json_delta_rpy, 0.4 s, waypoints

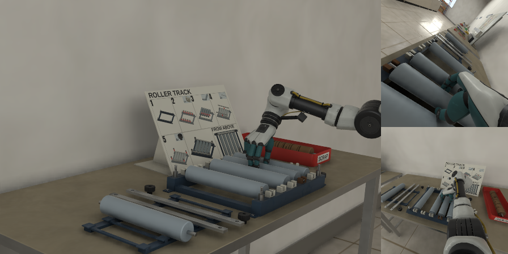R 558 -293 60, 3 5 -100, 40 92 5, 45, tips 15 17 124, 24 77 125, 7 75 124, -10 40 66, -21 39 60. Base. Camera 348 1508 532, 24 -95 -19, -97 -25 5

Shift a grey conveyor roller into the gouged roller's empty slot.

{"arm": {"position": {"x": -2.4, "y": 1.4, "z": -12.0}, "rotation": {"roll": -0.4, "pitch": 0.7, "yaw": 0.0}, "grip": 0.49, "thumb": {"thumb_x": -1.1, "thumb_y": -0.5, "thumb_z": 1.0}, "index": {"index_x": 0.0, "index_y": 0.1, "index_z": 0.0}, "middle": {"middle_x": -1.1, "middle_y": 4.2, "middle_z": 1.9}, "ring": {"ring_x": 0.0, "ring_y": 0.0, "ring_z": 0.7}, "little": {"little_x": 0.6, "little_y": 0.4, "little_z": -0.9}}, "base": {"forward": 0.1, "left": 0.0, "turn_left": 0.0}}
